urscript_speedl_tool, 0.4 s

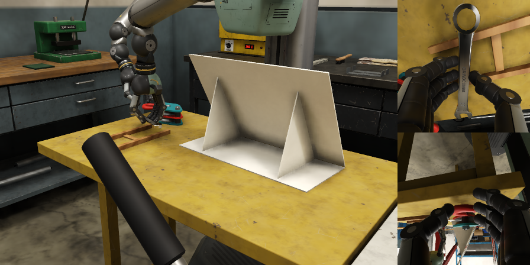R -216 365 1461, 44 73 -52, 77 -1 64, 28, tips 0 -23 144, 23 22 146, 0 22 146, -23 22 146. L -159 348 1172, 0 100 8, -89 3 -45, 13, tips 0 16 145, 23 -15 146, 0 -15 147, -23 -14 147. Base. Camera 1263, 0 32 95, 100 0 0

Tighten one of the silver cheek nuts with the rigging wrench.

speedl(in_tool([0.000, 0.000, 0.000, 0.00, 0.00, 0.00]), a=5) # right
rq_move(198) # right
set_thumb([0.000, 0.000, 0.000]) # right
set_index([0.000, 0.000, 0.000]) # right
set_middle([0.000, 0.000, 0.000]) # right
set_ring([0.000, 0.000, 0.000]) # right
speedl(in_tool([-0.002, 0.004, 0.036, -0.02, -0.01, -0.18]), a=5) # left
rq_move(254) # left
set_thumb([0.000, 0.000, 0.000]) # left
set_index([0.000, 0.000, 0.000]) # left
set_middle([0.000, 0.000, 0.000]) # left
set_ring([0.000, 0.000, 0.000]) # left
set_base([0.000, 0.000, 0.000])
